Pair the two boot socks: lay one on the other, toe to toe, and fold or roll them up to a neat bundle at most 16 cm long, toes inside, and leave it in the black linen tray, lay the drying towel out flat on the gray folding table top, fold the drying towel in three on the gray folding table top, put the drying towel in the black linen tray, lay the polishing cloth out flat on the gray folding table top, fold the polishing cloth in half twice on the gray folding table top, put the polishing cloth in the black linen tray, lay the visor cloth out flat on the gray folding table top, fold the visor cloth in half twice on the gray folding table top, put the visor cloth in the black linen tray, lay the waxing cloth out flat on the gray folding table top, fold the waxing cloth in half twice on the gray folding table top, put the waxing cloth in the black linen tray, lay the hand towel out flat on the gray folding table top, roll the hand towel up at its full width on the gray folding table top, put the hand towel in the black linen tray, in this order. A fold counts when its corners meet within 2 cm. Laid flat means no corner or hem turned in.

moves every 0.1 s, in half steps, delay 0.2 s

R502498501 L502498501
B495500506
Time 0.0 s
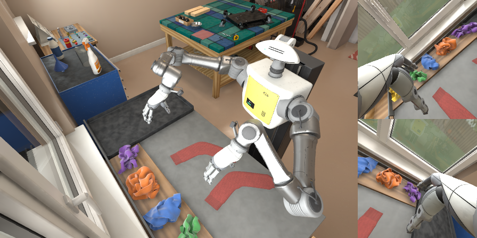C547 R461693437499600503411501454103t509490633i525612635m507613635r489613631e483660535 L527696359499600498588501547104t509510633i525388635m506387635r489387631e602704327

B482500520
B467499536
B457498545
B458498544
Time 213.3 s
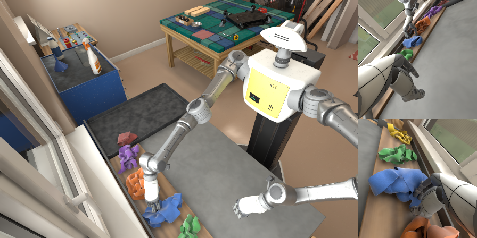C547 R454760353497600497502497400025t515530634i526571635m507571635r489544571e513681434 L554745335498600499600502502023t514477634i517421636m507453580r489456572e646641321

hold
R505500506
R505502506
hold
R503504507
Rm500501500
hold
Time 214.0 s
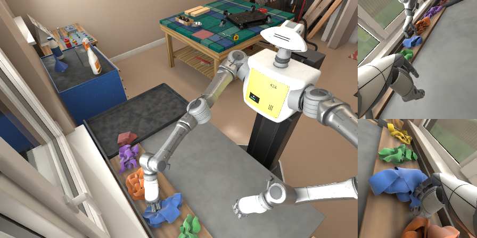C547 R455760353497600497502497400025t515530634i526571635m507571635r489544571e513681434 L554745335498600499600502502023t514477634i517421636m507453580r489456572e646641321

hold
R504506508
hold
Ri500501501m501501501
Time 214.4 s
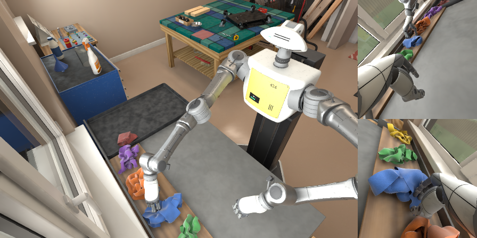C547 R454760353497600497502497400025t515530634i526571635m507572635r489544571e512682435 L554745335498600499600502502023t514477634i517421636m507453580r489456572e646641321

hold
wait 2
Rt500501500i500497500m500498500
Rt501504500i500494500m499495500
Ri500493500m499495500
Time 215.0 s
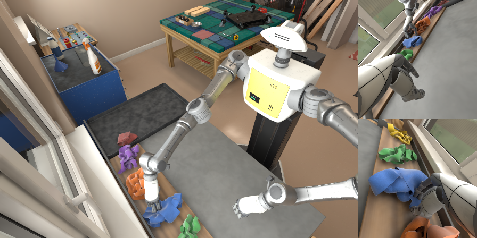C547 R454760353497600497502497400025t515530634i526571636m507572635r489544571e512682435 L554745335498600499600502502023t514477634i517421636m507453580r489456572e646641321

R504504508t501504500i500493499m500495500
R504506508t501504500i500492499m500495500
Ri500493499m500495500
Rt501504500i500494500m500495500
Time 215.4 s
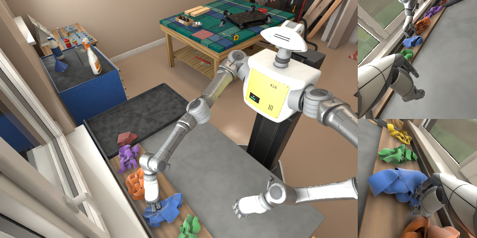C547 R455760352497600496502496400016t516534634i526565636m507566635r489544571e512682435 L554745335498600499600502502023t514477634i517421636m507453580r489456572e646641321

Rt501504500i500494500m500495500
Rt501504500i499494500m500495500
Rt501504500i499493499m500495500
Rt501505500i500497499m500495500
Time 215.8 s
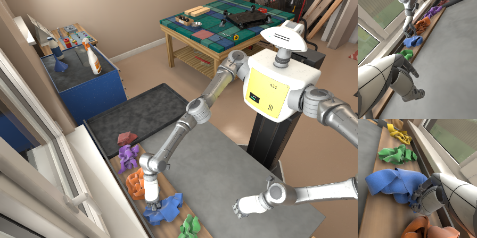C547 R455760352497600496502496400006t516537634i526558636m507560635r489544571e512682435 L554745335498600499600502502023t514477634i517421636m507453580r489456572e646641321

Rt501505500i500499499m500495500
Rt501505500m500495500
Rt501506500
Rt501505499i499499500m500498499
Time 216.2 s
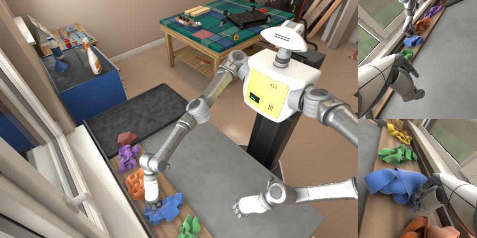C547 R455760352497600497502497400000t517540635i526555635m507555636r489544571e512682435 L554745335498600499600502502023t514477634i517421636m507453580r489456572e646641321

R504506508t502520492i498492497m499492495r500500499
Rt504533484i496484494m498485491r500500497
Rt505536480i495482491m497483489
Rt504533482i494483492m498487492r500500497
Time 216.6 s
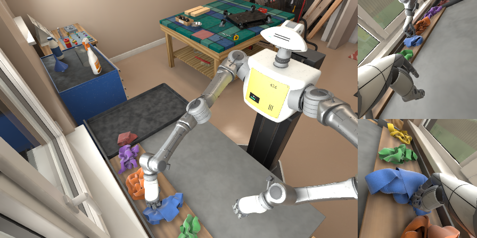C547 R455760352497600497502497400000t518547634i526554635m507550634r489544570e512682435 L554745335498600499600502502023t514477634i517421636m507453580r489456572e646641321

Rt503528484i492485493m499493496r500500497
Rt503527484i493482491r500500497
Rt503527484i494478490r500501497
Rt503527484r500501497
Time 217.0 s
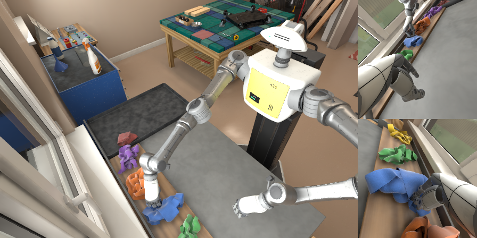C547 R455760353497600497502497400000t519553631i526557636m505538627r489544566e512682435 L554745335498600499600502502023t514477634i517421636m507453580r489456572e646641321

Rt503527484r500501497
Rt503527484r500501497
Rt503527484
Rt503527484r500501498
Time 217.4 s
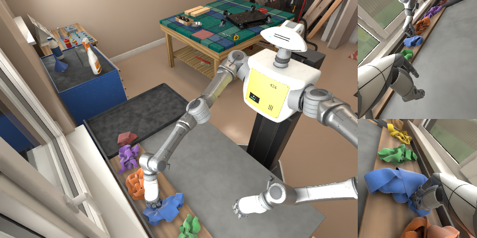C547 R454760352497600496502496400000t519553631i527556636m505538627r489545562e512682435 L554745335498600499600502502023t514477634i517421636m507453580r489456572e646641321

Rt503527484r500501499
Rt503527484
Rt503527484
Rt503527484
Rt503527484
Rt503527484e491520513
Rt503527484e490524515
Rt503527484e490532518
Rt503527484e490548525
Rt503527484e488564531
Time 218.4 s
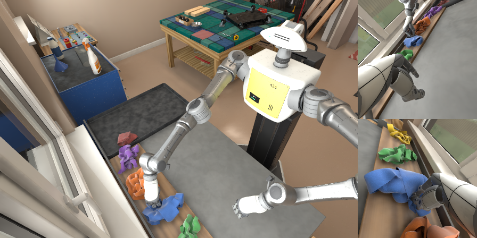C547 R454760352497600496502496400000t519553631i527556636m505538627r489547560e512682435 L554745335498600499600502502023t514477634i517421636m507453580r489456572e646641321

R487504518t503527484e489566534
Rt503527484i493479490e486546530
Rt503527484
Rt503527484e484512523
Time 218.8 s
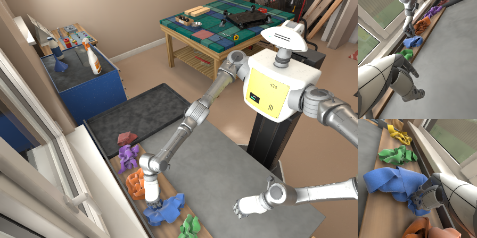C547 R455760352498600496502496400000t519554631i527556636m505538627r489547560e510691440 L554745335498600499600502502023t514477634i517421636m507453580r489456572e646641321

Rt503527484e477506525
Rt503527484e478496521
R503504510t503527484i493478490e482488515
R505500511t503527484
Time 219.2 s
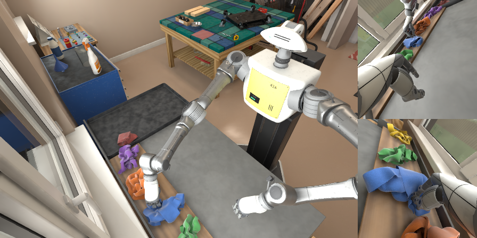C547 R455760352497600497502497400000t519554631i527557636m505538627r489547560e506695445 L554745335498600499600502502023t514477634i517421636m507453580r489456572e646641321

R505496511t503527484
R508488510t503526485
R509478509t503526485i492479490
R507472507t503525485
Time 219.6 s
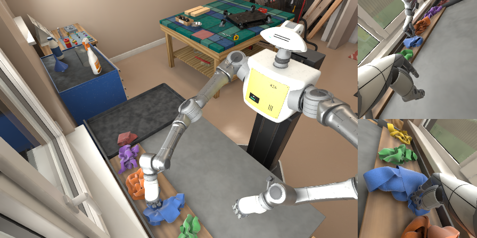C547 R455760352497600497502497400000t520555631i528557636m505538627r489547560e502694449 L554745335498600499600502502023t514477634i517421636m507453580r489456572e646641321

R507474507t503526484
R507474507t503526484
R508474506t503526484
R507478505t503526484
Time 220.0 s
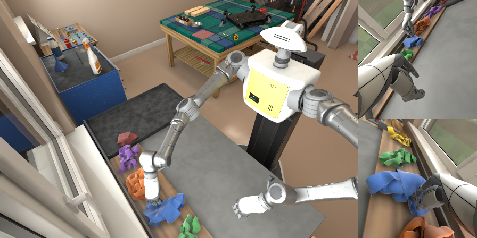C547 R456755353497600497502497400000t520555631i528557636m505538627r489547560e499696454 L554745335498600499600502502023t514477634i517421636m507453580r489456572e646641321

R505484506t503526484
R505490503t503526484
Rt503526484
Rt503526484
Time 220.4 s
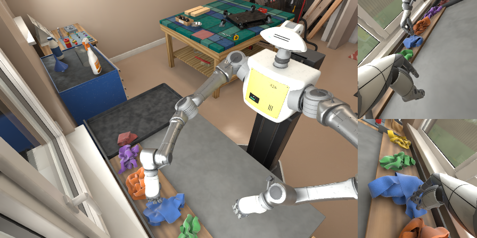C547 R457751354497600497502497400000t520555631i528557636m505538627r489547560e497696456 L554745335498600499600502502023t514477634i517421636m507453580r489456572e646641321

Rt503526484
Rt503526484
Rt503526484
Rt503526484
R500498503t503526484
Rt503526484
R502498504t503526484
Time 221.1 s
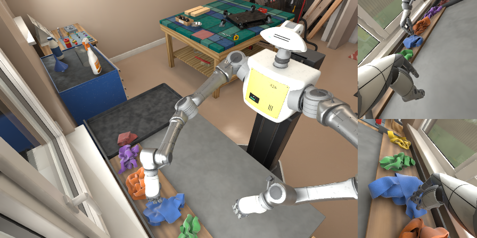C547 R457751353497600497502497400000t520555631i528557636m505538627r489547560e497696456 L554745335498600499600502502023t514477634i517421636m507453580r489456572e646641321

Rt503526484
Rt503526484
Rt503526484
Rt503526484
Rt503526484
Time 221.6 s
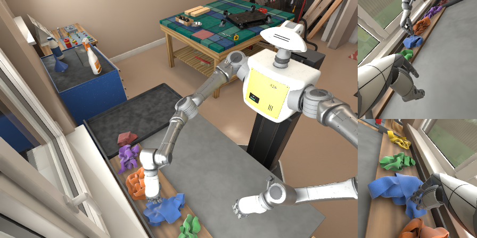C547 R457751353497600497502497400000t520555631i528557636m505538627r489547560e497696456 L554745335498600499600502502023t514477634i517421636m507453580r489456572e646641321

Rt503526484
R504494505t502523487i493481492m500500499
R508486510499504502500t499504497i497494497m501514505r500499504
R512478518499508504500t495476503i499513500m502533509r500497508e481508533
R516468526501512506500t494466503i502524499m502542508r500499508
R519462528501516506500i499523499r500499506
R524458529500516507500t497480501i499515499m500517500r500499504
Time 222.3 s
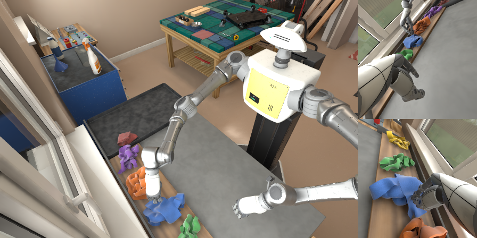C547 R458749355495600497499497400000t519552631i527560636m506550631r489545564e495697460 L554745335498600499600502502023t514477634i517421636m507453580r489456572e646641321

R520460527500514507500
R517470522501512506500
R510480514500508503500
R506490509
